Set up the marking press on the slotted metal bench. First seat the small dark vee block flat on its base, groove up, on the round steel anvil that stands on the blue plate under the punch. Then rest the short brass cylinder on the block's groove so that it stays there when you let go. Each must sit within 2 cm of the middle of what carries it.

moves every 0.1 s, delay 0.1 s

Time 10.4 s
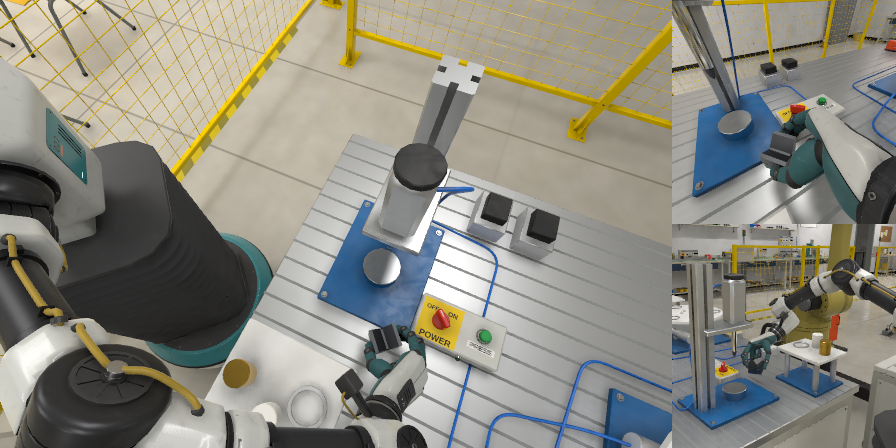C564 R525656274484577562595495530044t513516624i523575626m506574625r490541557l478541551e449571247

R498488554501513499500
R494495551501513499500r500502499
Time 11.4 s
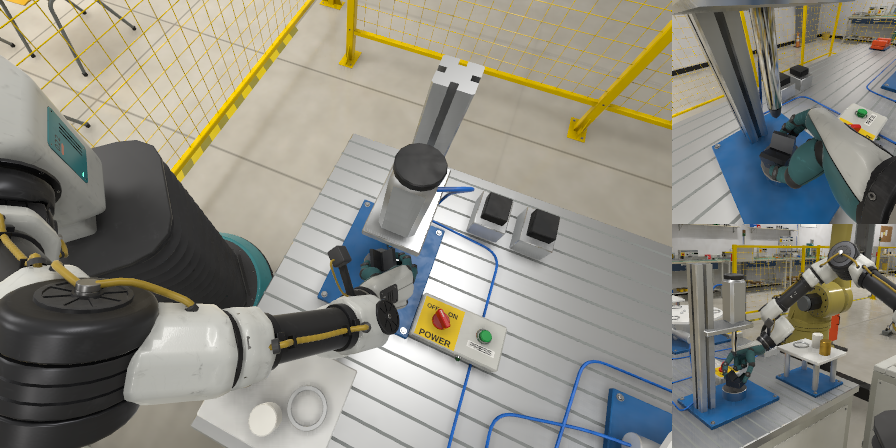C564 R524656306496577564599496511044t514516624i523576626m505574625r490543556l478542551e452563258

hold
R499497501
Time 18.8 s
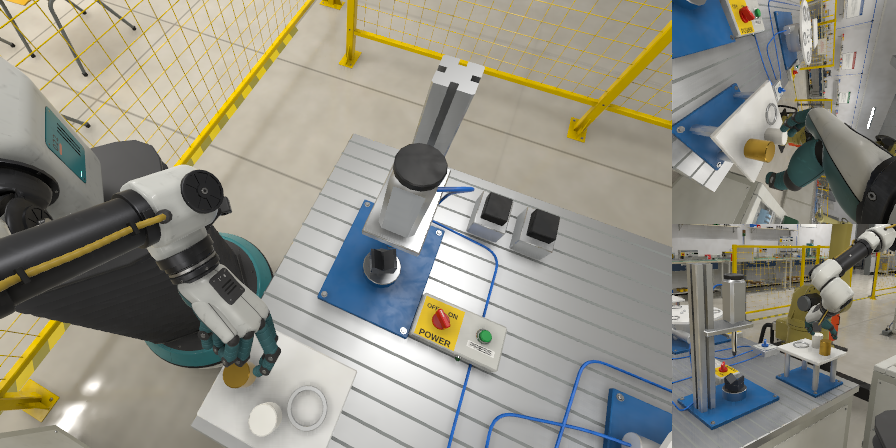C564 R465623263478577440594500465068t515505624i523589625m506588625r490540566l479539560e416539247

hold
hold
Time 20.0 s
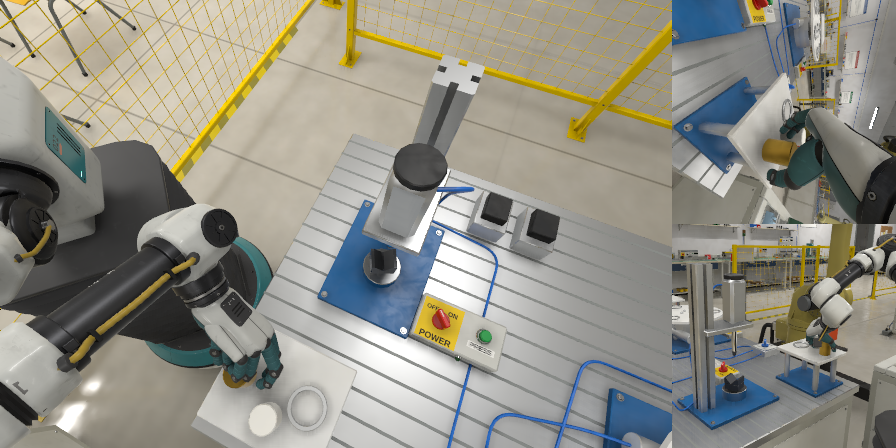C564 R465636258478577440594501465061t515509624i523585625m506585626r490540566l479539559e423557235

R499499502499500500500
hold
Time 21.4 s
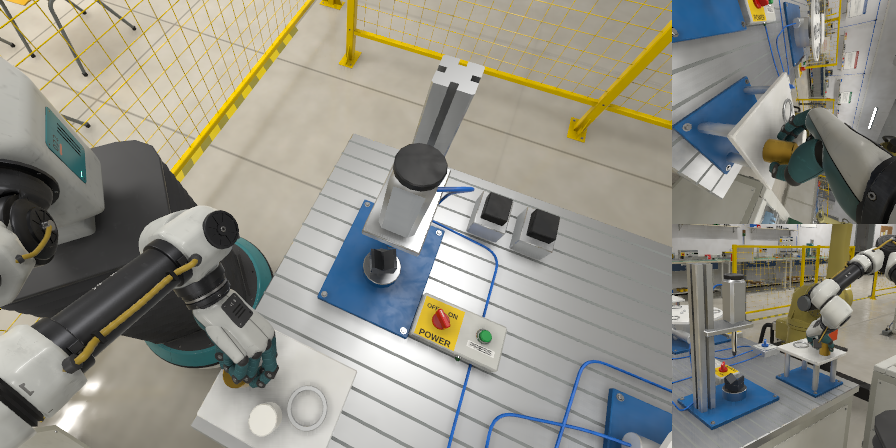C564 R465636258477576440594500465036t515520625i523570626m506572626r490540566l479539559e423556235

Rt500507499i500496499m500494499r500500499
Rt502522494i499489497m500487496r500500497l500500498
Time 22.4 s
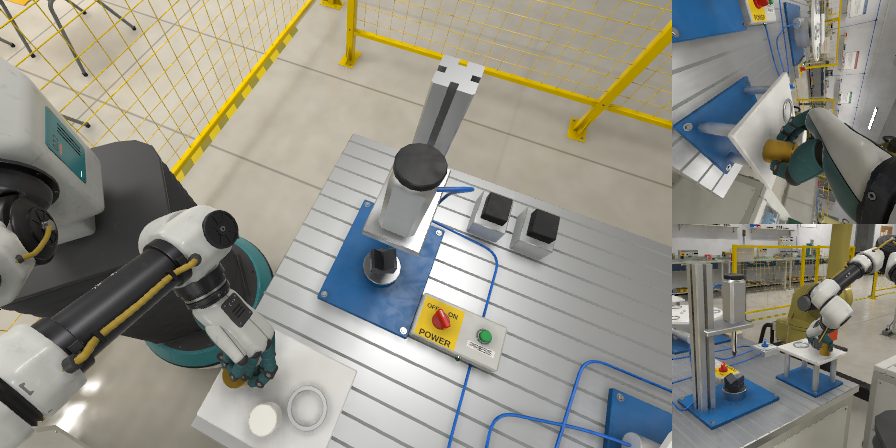C564 R465636258477576440594501465031t516523624i523568625m505570625r491540559l479540554e423557235

R502469504501500499500r499501498l500501498
R514463512507499493500
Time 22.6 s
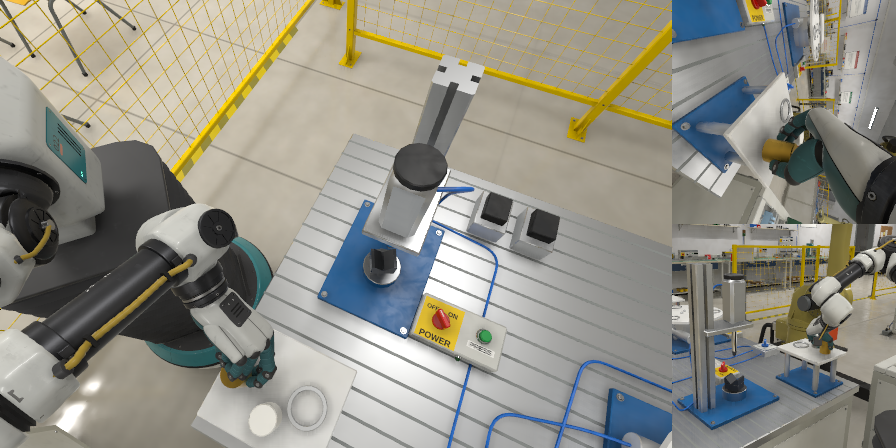C564 R465631258478577440594501466031t517522624i523568625m505569625r490540558l479540553e419555234

R528466522515498487500
R540477527521497483500t502539484r500501499l500501499
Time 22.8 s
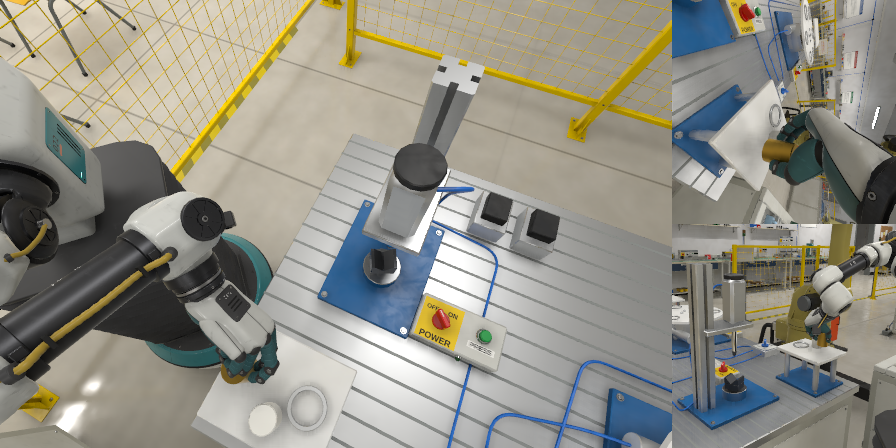C564 R473624264488586451594494467031t517522624i523568625m505569625r490541557l479541552e415550236

R547488527523496483500
R551499526524496483500
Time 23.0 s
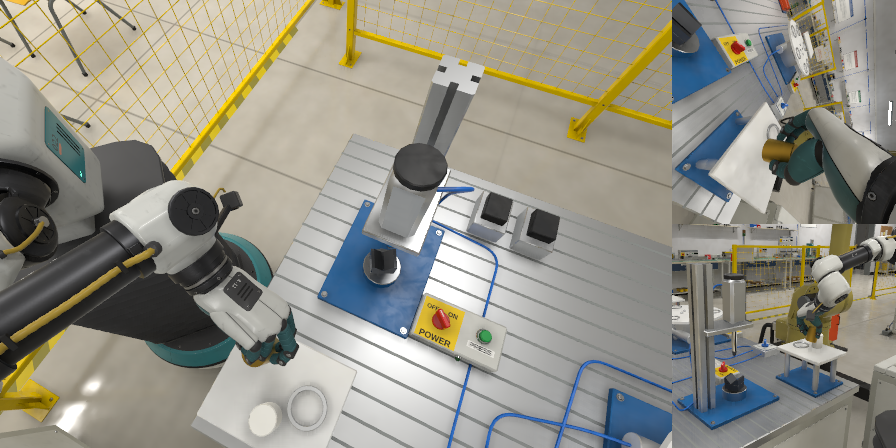C564 R480623268497592461594490468031t517523624i523568625m505569625r490542557l478541551e414551235

R553506526524497483500t501539484r500501499
R551512527525497484500
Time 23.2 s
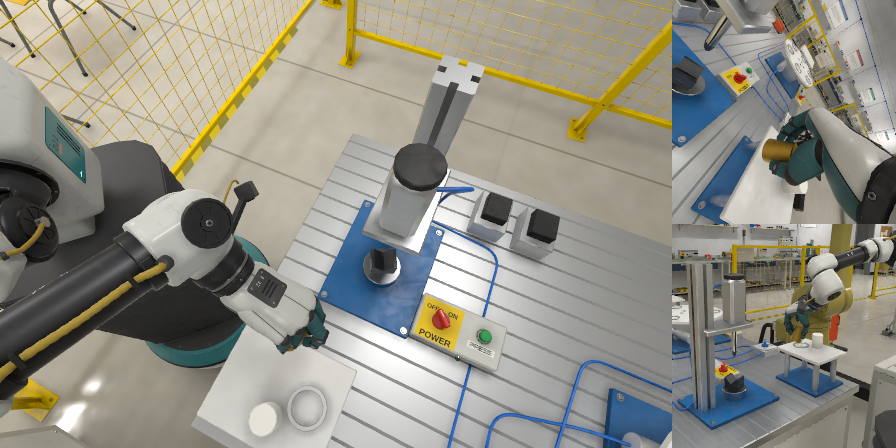C564 R492625273508597477593485468031t517523624i523568625m505569625r490542556l478541551e417552235

R551516526525496486500
R548519524526494487500
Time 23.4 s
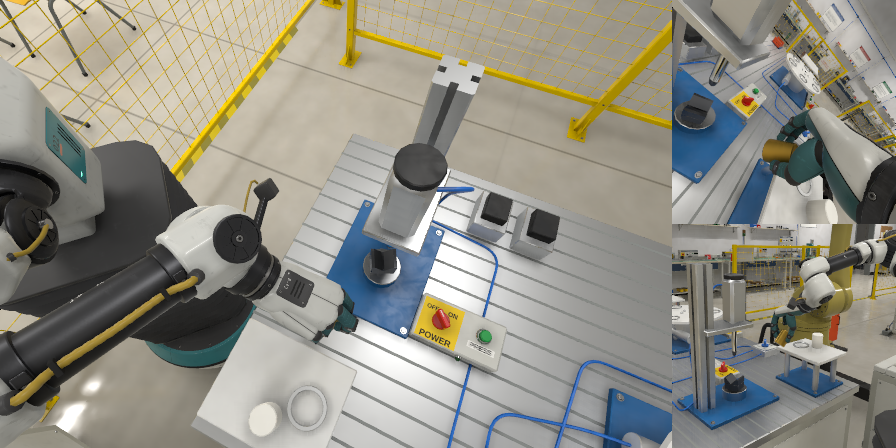C564 R502628279518598494593482467031t516523624i523568625m505569625r490542556l478542551e421554236

R546522522527494488500
R541523520528492489500
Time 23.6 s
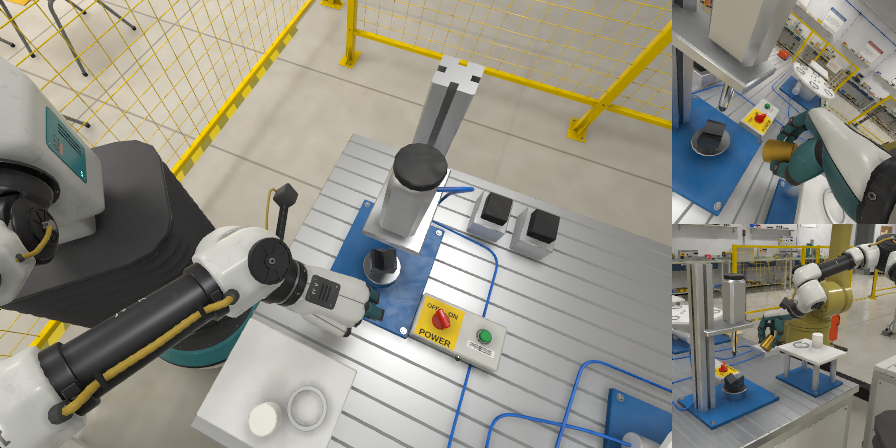C564 R512633284525596513593480468031t515523624i523568625m505570625r490542556l478542551e425558235

R536522518527491491500
R528520516526489494500
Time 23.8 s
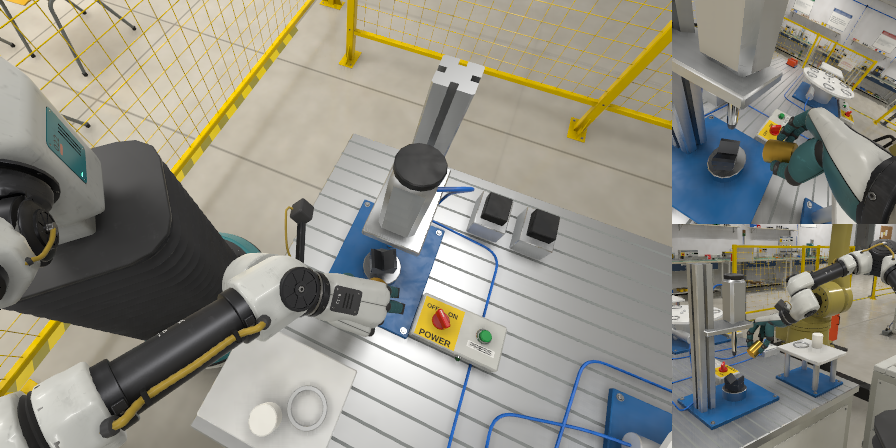C564 R520638288529590533593480470031t515523624i523567625m505570625r490542556l478542551e429562235

R521516514524487495500e518517504
R512513513523485497500e516512507
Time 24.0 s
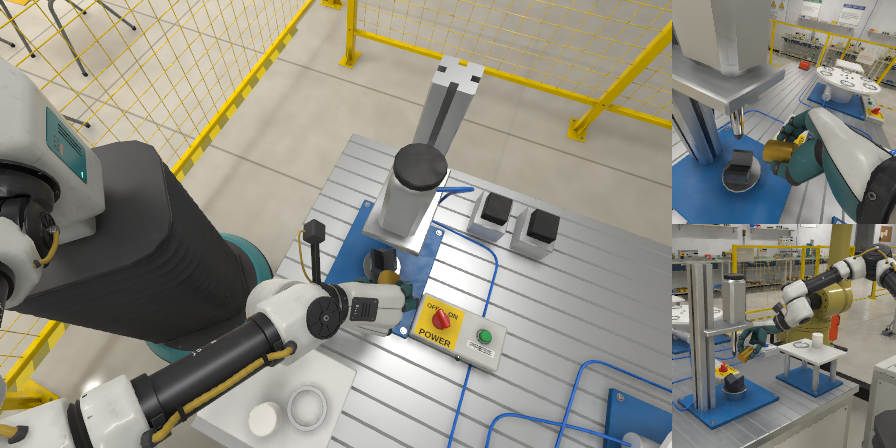C564 R525641291528582549595482475031t514523624i523567625m505570625r490542556l478542551e432565236

R503511514522482500500
R495510517519482502500
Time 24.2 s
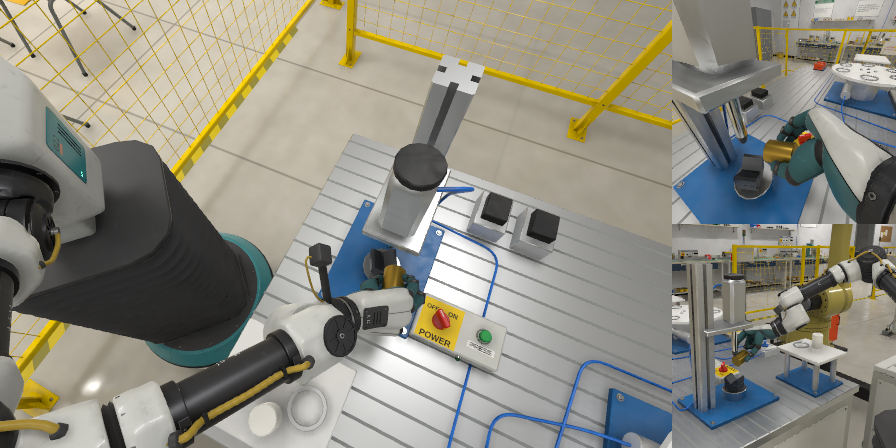C564 R526644295522574564598485485031t514523624i523567625m505570625r490542556l478542551e436566238

R492508520515483502500
R493506522509489501500
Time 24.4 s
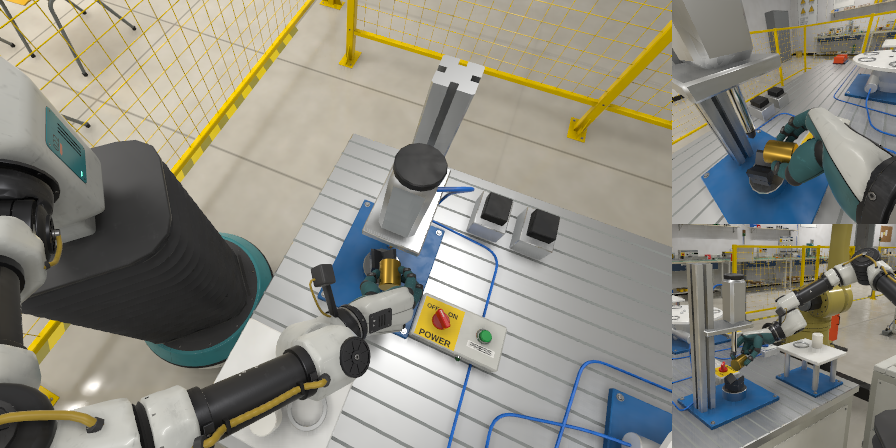C564 R525646299512566574599488495031t514523624i523567625m505570625r490542556l478542551e440567240

R497505522
R500504520
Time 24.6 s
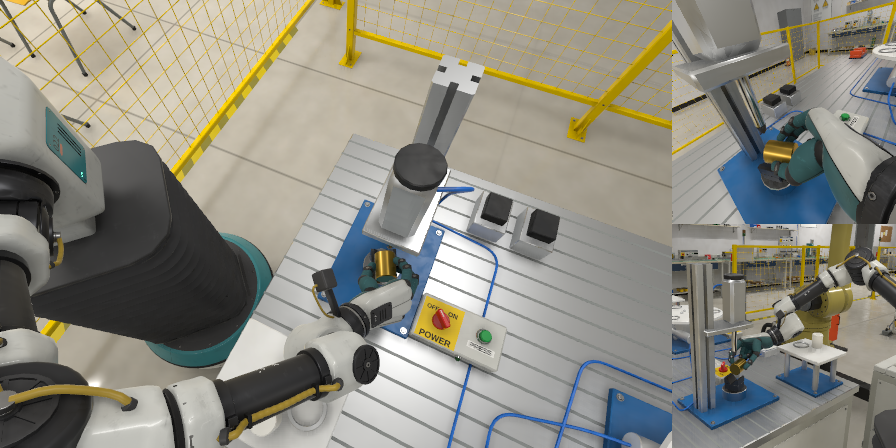C564 R524647303509564576599488499031t513523624i523567625m505570625r490542556l478542551e444567244

R501503515
R500501508500501499500
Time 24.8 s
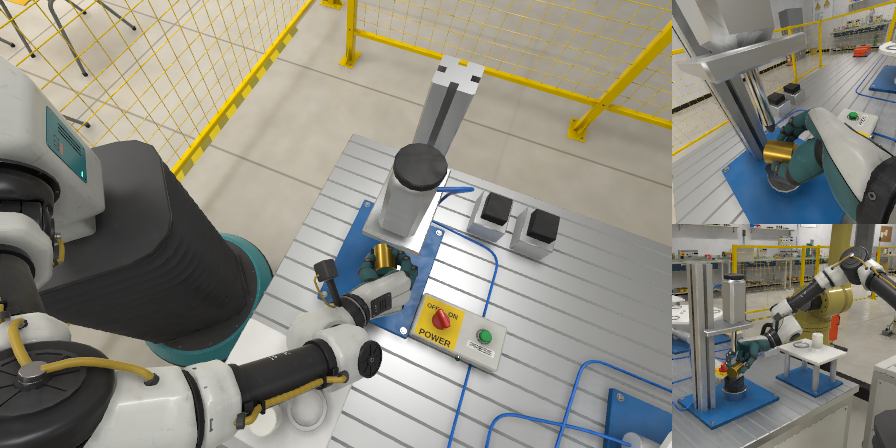C564 R525648307509564576599488499031t513523624i523567625m505570625r490542556l478542551e446566248

R499499503
hold
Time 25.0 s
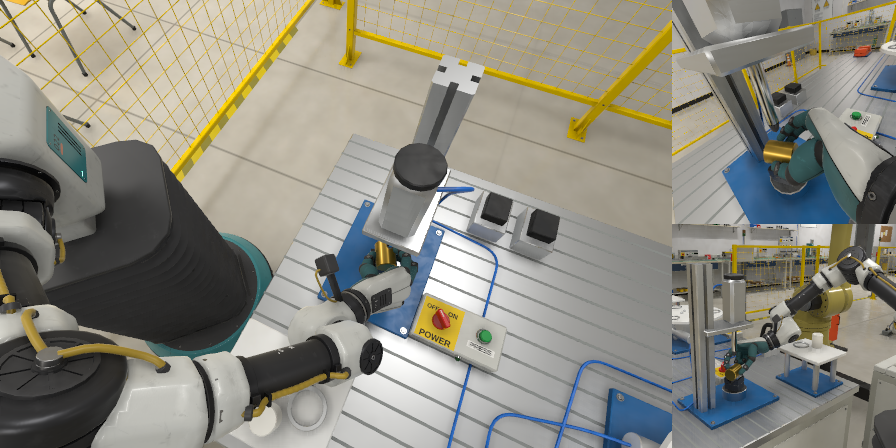C564 R525649307510564576599487498031t513523624i523567625m505570625r490542556l478542551e447567248

hold
hold
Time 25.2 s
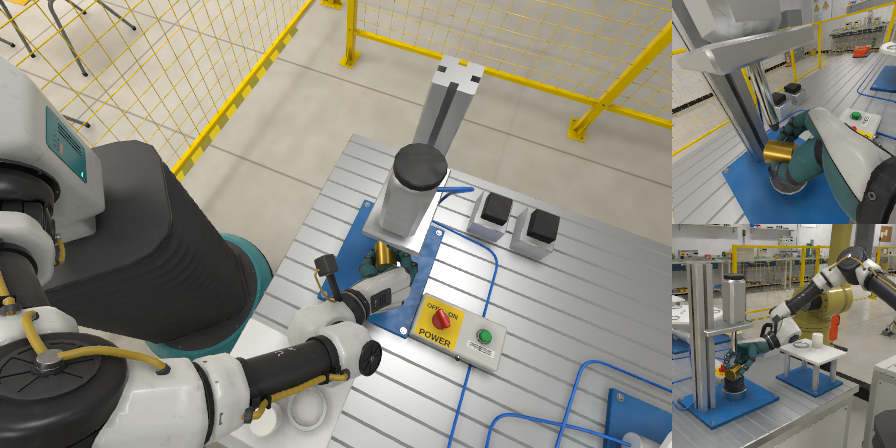C564 R525649307510564576599487498031t513523624i523567625m505570625r490542556l478542551e447567248

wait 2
R498497500t506538485i498482494m501479491r500501500
hold
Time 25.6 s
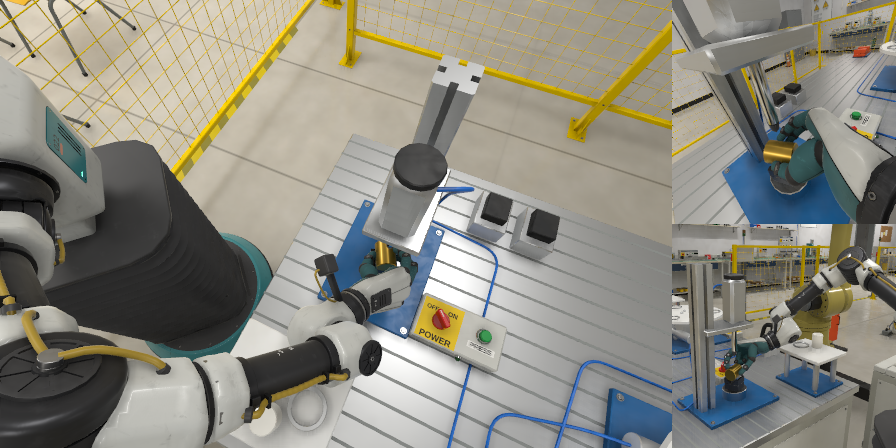C564 R525649307510564576599487498031t513523624i523567625m505570625r490543556l478542551e447567248

hold
hold
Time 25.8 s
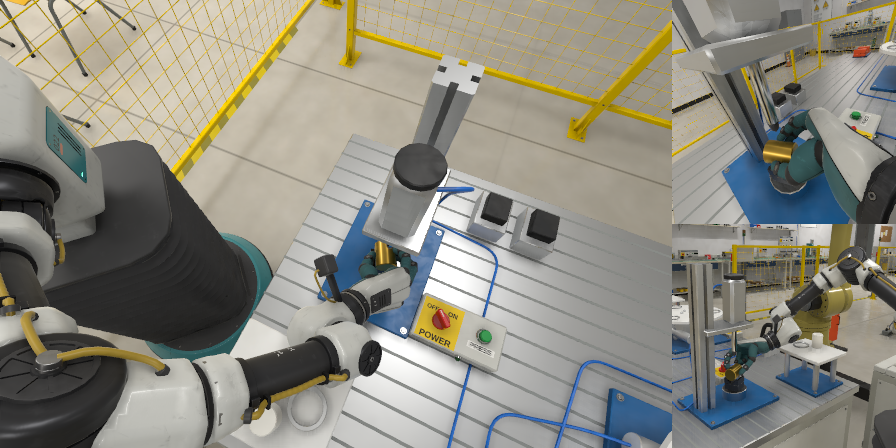C564 R525649307510564576599487498031t514523624i523567625m506570625r490543556l478542551e447567248

R498498501
R498500501500501500500
R497501502
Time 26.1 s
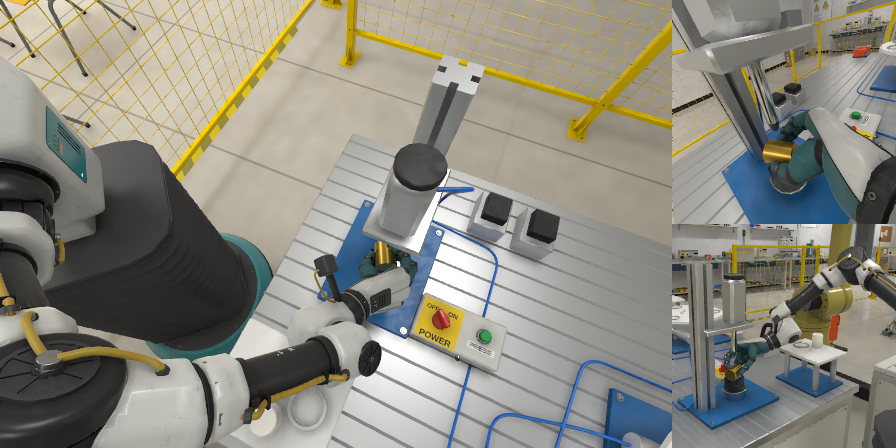C564 R525649307510564576599488497031t514523624i523567625m506570625r490543556l478542551e447567248

R498501501
R498500501501500500500
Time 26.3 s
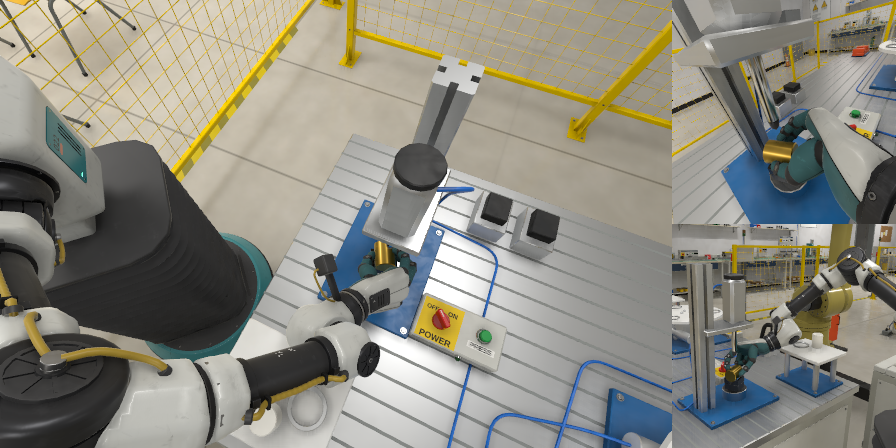C564 R524650308510564576599488497031t514523624i523567625m506570625r490543556l478542551e447567248

R498500501
R498500501
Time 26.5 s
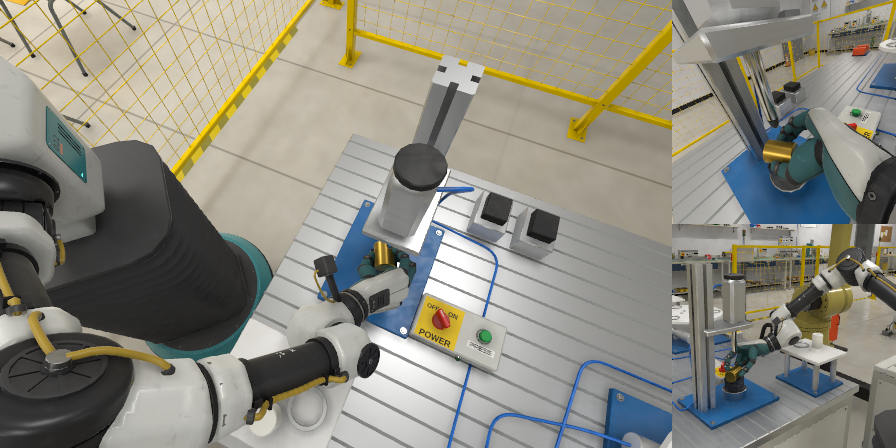C564 R524651308510563577599488497031t514523624i523567625m506570625r490543556l478542551e447568248

R498500501
R498496501
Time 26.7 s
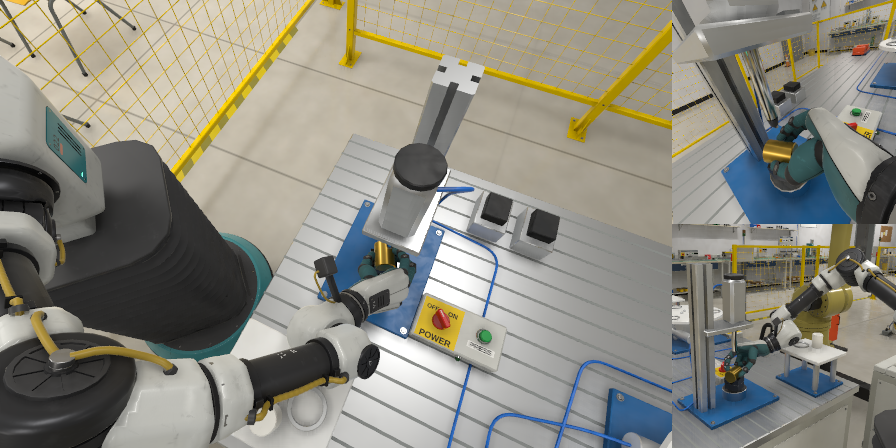C564 R525651308510563577599488497031t515523624i523567625m506570625r490543556l478542551e448568248

hold
hold
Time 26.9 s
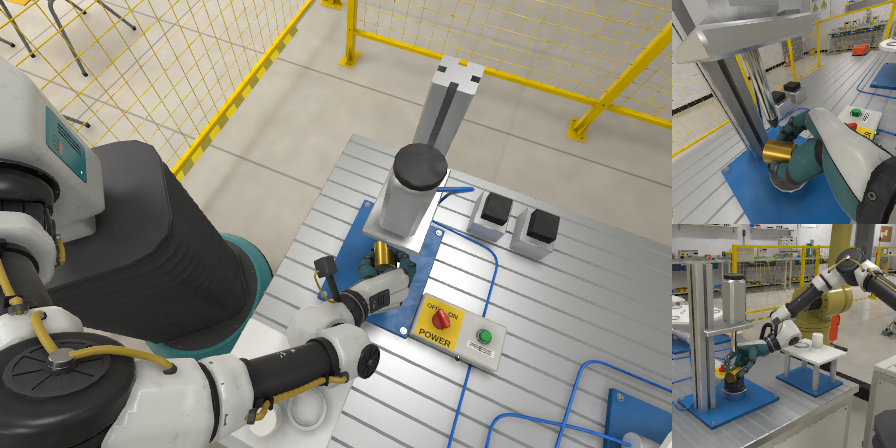C564 R524651308510563577599488497031t515523624i523567625m506570625r490543556l478542551e447568248

Rt506539484
hold
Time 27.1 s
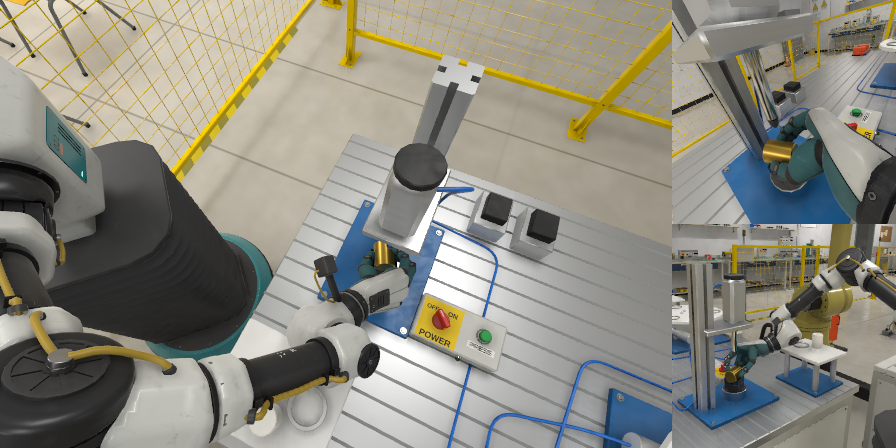C564 R524651308510563577599488497031t515523624i523567625m506570625r490543556l478542551e447568248

hold
R498498501t503525493i499489497m500487495
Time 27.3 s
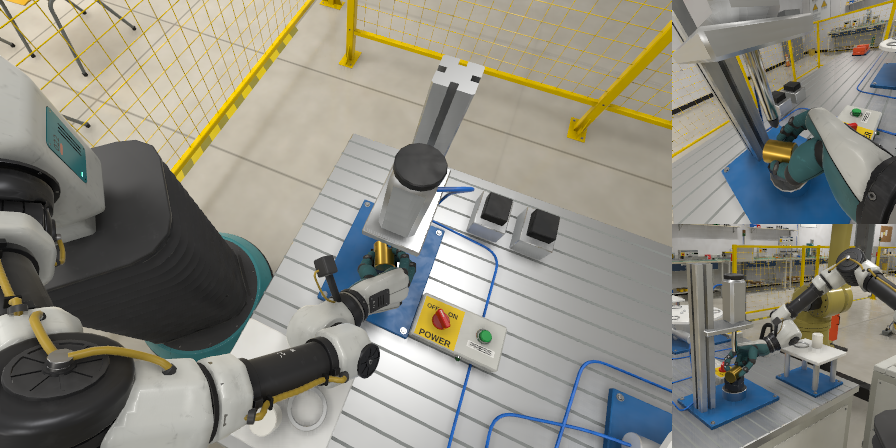C564 R524650308510563577599488497031t515523624i523567625m506570625r490543556l478542551e447568248

Rt500504499i500498499m500498499
Rt500498500i500502500m500502500
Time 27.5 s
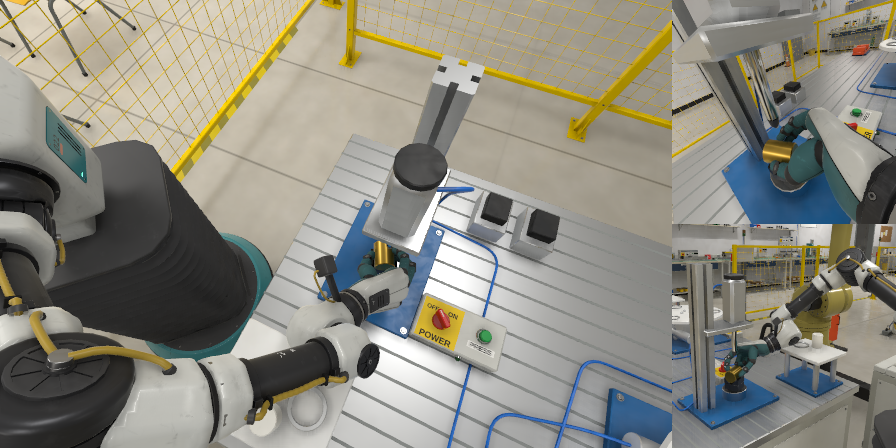C564 R524651308510563577599488497032t515522624i524568625m506571626r490543556l478542551e447568248

Rt500496500i499503500m500503500
Rt500492500i500507500m500507500r500499501l500499501
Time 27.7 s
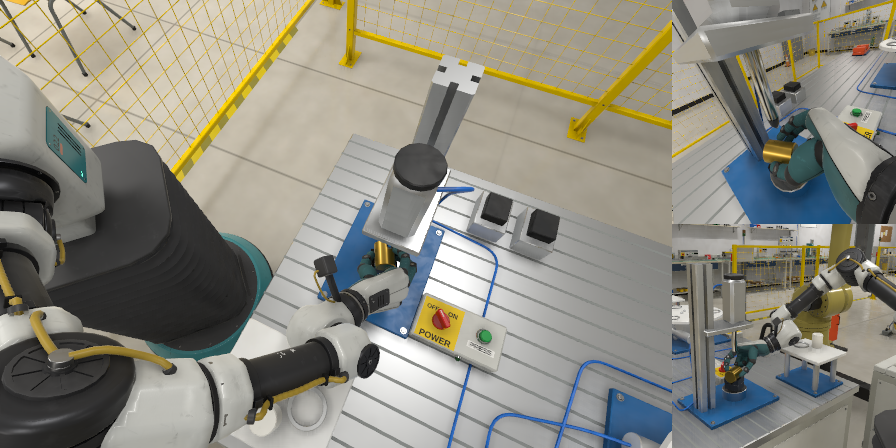C564 R524650308510563577599488497036t515520624i523570625m506573626r490543556l478542551e447568248

Rt500484499i500518500m500517499r500500503l500499504
Rt500489500i500514500m500513500r500499504l500499503
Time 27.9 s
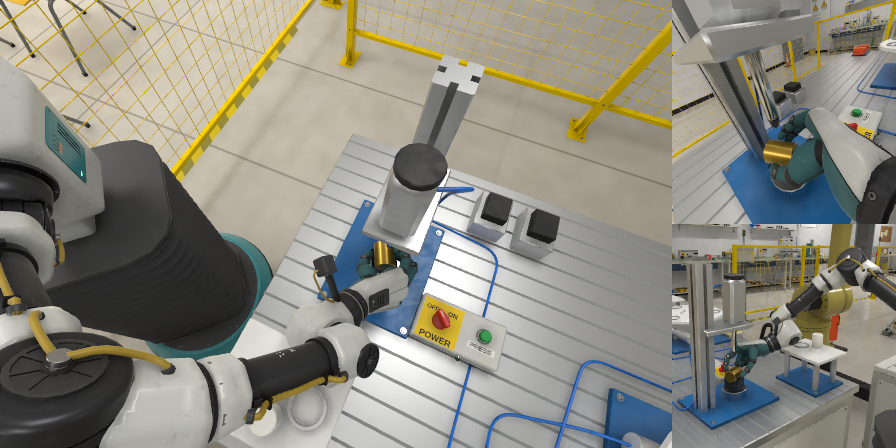C564 R524650308510563577599488497051t515513624i523578626m506580626r490542557l478541553e447568248

Ri500508500m500506500l501499506
Rt501500500m500499500r500497504
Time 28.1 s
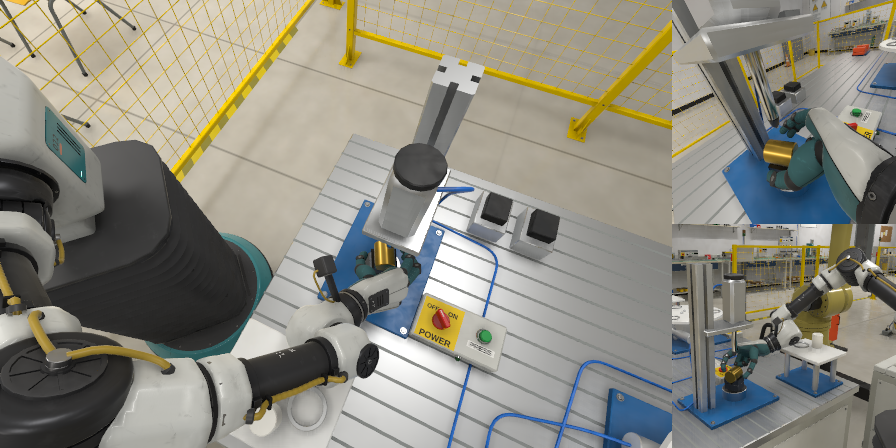C564 R524650308510563577599488497064t515507624i523585625m506587626r490542560l478540555e447568248

Rt500501500r500498504
R498497498t500501500l500500502
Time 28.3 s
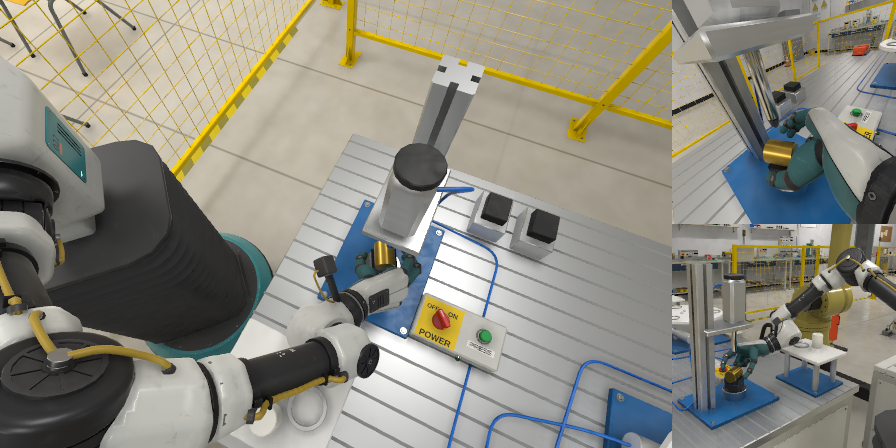C564 R524650308510563577599488497063t515508624i523586625m506586625r490540563l479540558e447568248

R498495490r500500502
R497492482r500500502
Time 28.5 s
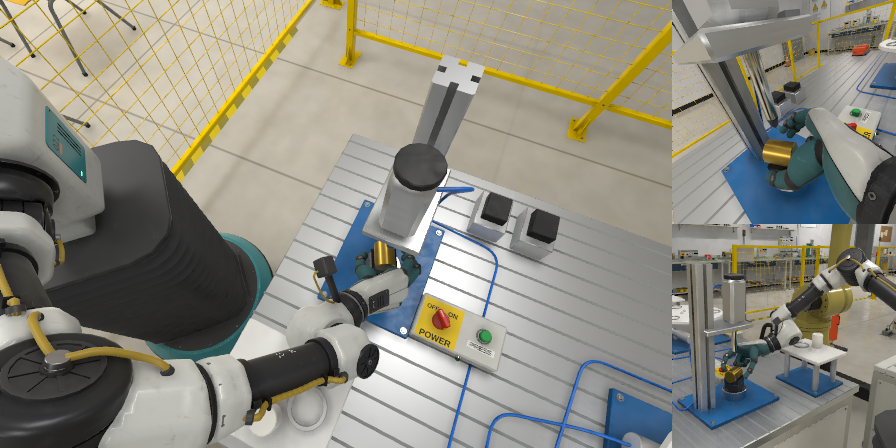C564 R524650306510563577599488497063t515508624i523586625m506586625r490540564l479540559e446568246

R496491476
R498489472
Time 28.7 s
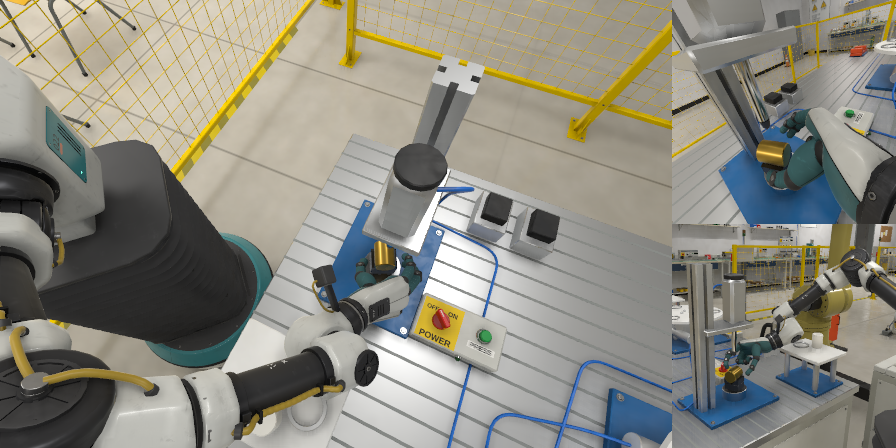C564 R524648301510563577599488497063t515508624i523586625m506586625r490540565l478540559e443569242

R504488468
R509488467
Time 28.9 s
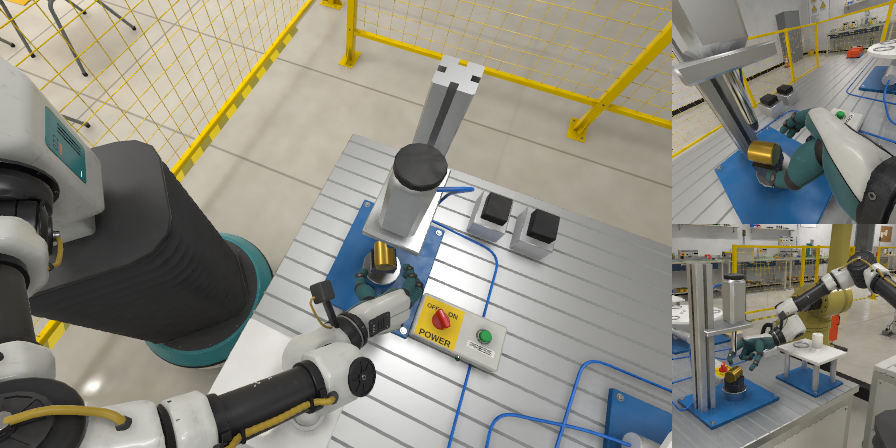C564 R524646295510563577599488497063t515508624i523586625m506586625r490540565l479540559e439570238

R511489469
R510490472
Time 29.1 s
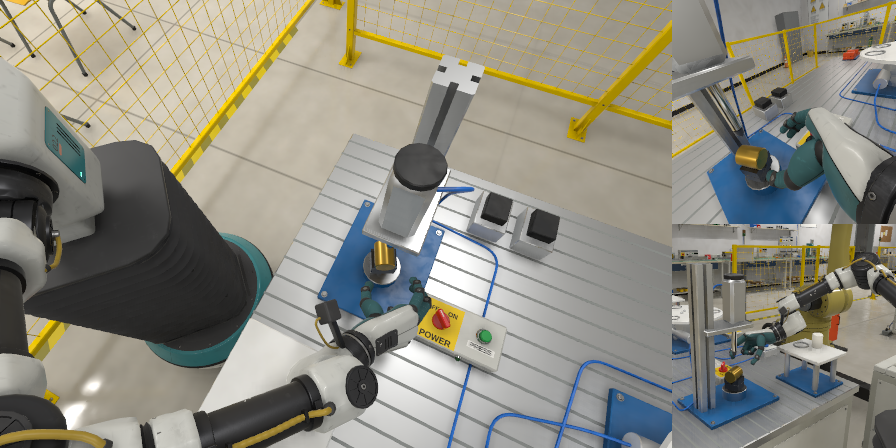C564 R527644288510563577599488497063t515508624i523586625m506586625r490540565l479540559e437571236

R507491477
R504492483
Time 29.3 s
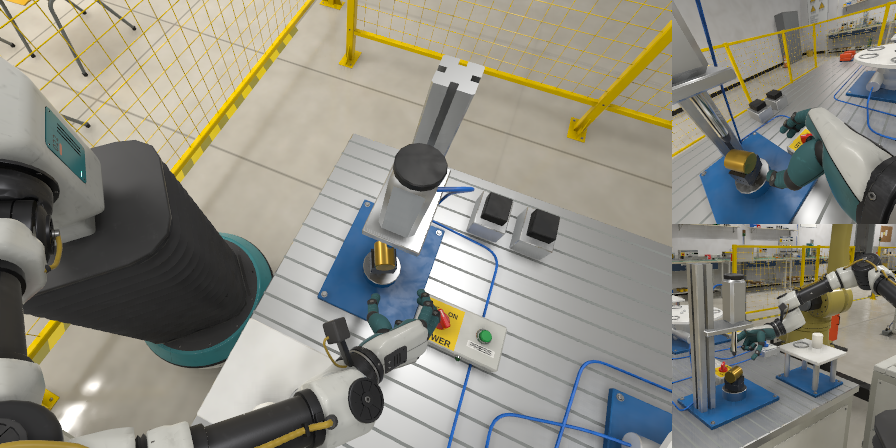C564 R529643283510563577599488497063t515508624i523586625m506586625r490540565l479540559e436572235

R501495492
R499497498
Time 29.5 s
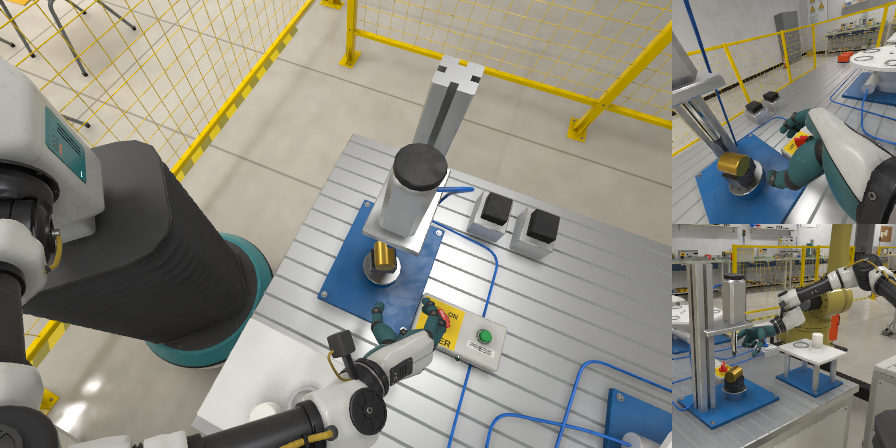C564 R530642281510563577599488497063t515508624i523586625m506586625r490540565l479540559e436572235

hold
hold
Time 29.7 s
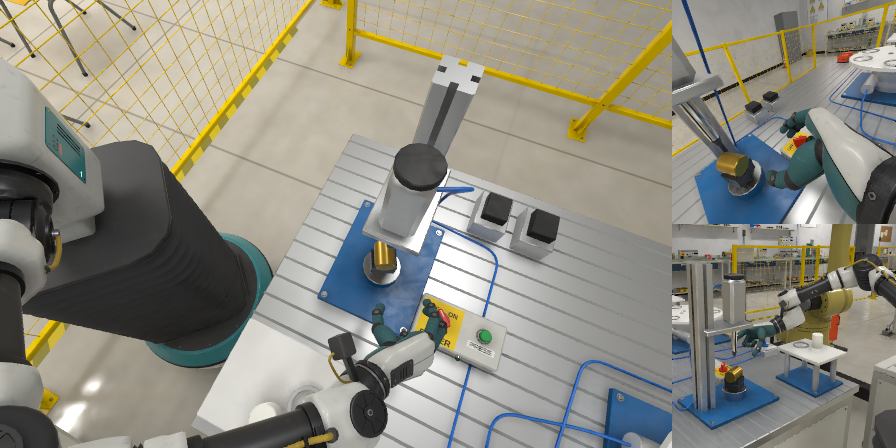C564 R530642281510563577599488497063t515508624i523586625m506586625r490540565l479540559e436572235

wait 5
R498497500
hold
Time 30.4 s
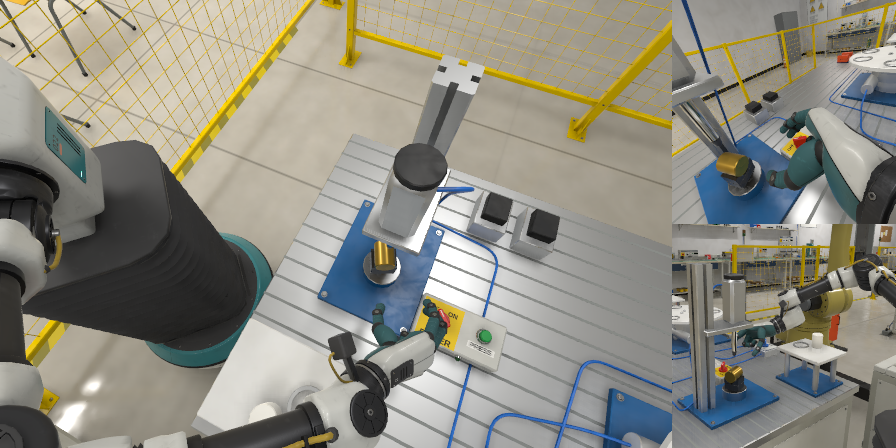C564 R530642280510563577599488497063t515508624i523586625m506586625r490540565l479540559e436572235

hold
hold
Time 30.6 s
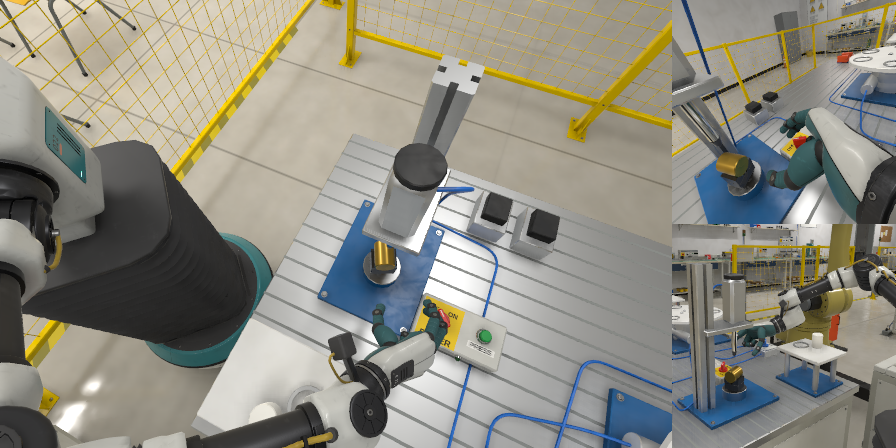C564 R530642280510563577599488497063t515508624i523586625m506586625r490540565l479540559e436572235

hold
hold
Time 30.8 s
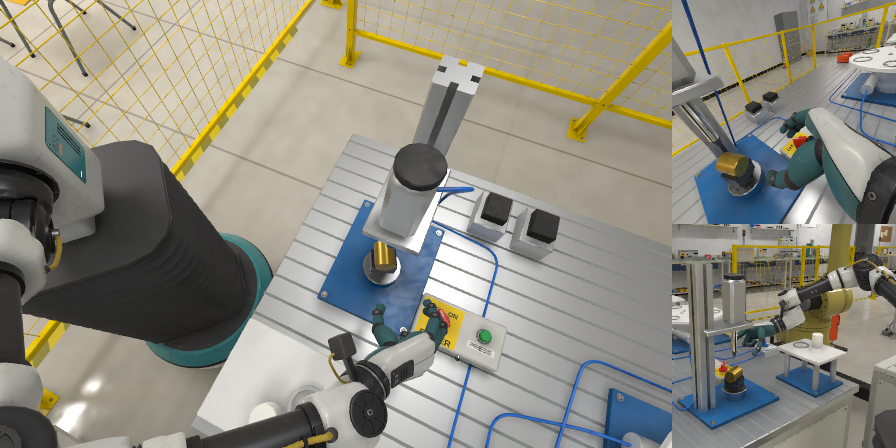C564 R530642280510563577599488497063t515508624i523586625m506586625r490540565l479540559e436572235

hold
hold
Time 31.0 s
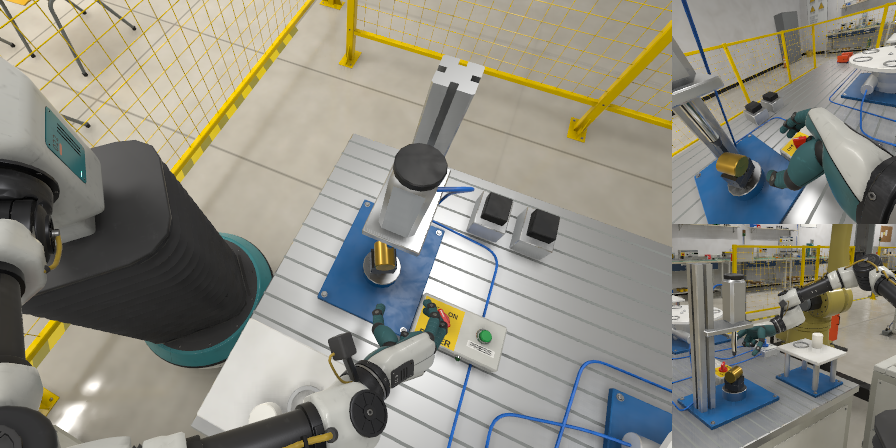C564 R530642280510563577599488497063t515508624i523586625m506586625r490540565l479540559e436572235

hold
hold
